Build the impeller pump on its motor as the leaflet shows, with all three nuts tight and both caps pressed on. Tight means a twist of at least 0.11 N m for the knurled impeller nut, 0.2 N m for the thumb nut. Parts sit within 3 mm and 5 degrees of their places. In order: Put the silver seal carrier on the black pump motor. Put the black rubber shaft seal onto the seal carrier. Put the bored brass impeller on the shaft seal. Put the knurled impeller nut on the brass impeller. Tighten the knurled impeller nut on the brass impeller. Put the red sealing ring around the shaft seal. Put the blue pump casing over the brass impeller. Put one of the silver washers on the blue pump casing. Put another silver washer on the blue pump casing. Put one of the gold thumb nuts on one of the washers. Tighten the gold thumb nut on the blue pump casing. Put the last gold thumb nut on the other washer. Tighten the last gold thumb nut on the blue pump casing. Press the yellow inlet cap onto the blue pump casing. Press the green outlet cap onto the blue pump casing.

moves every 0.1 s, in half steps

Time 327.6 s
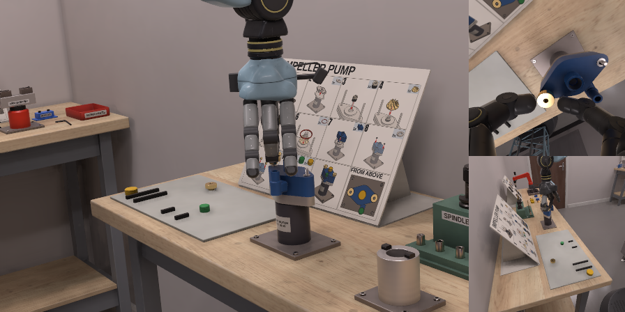C514 R510584580500600500493500400027t500474658i530624657m500524660r470624657e410475538

hold
Rt500503500m500498500
Rt500505500m500495500
hold
Rt500504500m500495500
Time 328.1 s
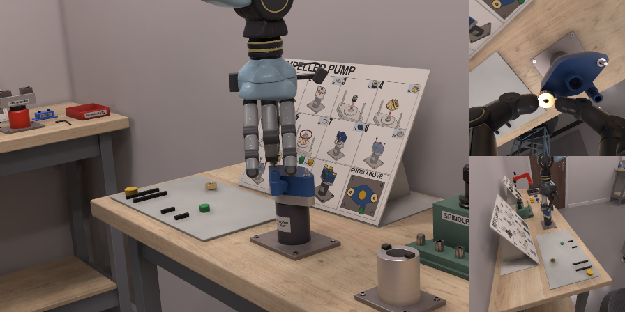C514 R510584580500600500493500400020t500477658i530624657m500520660r470624657e410475538

Rt500499500m500500501
Rt500501498i500498502m500496498r500498502
R500500500500508500500i500496504r500495505
R500500500500532500500t500503499m500495498r500494505
R500500500500556500500i500496503r500494505
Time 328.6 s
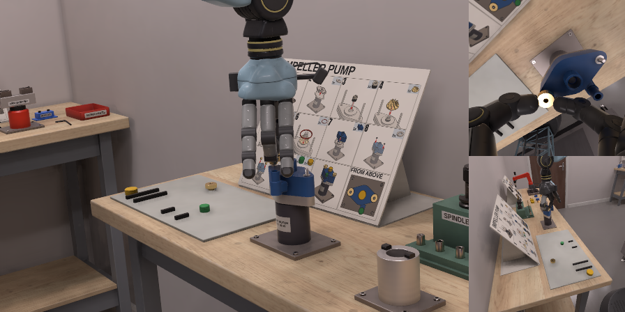C514 R510584580500600500483500401018t500477657i530621660m500518659r470621661e410474539

R500500500500572500500e501488506
R500502500500580500500i500497502r500496503
R500502500500584500500i500495504
R500502500500586500500r500497502
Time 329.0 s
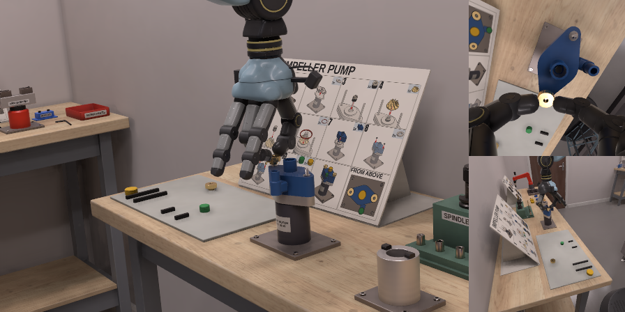C514 R510584580500600500433500426017t500477657i530617663m500518659r470615665e410470540

R500502498500588500500
R500500498500588500500
R500502498500586500500e507480513
R500500500500586500500
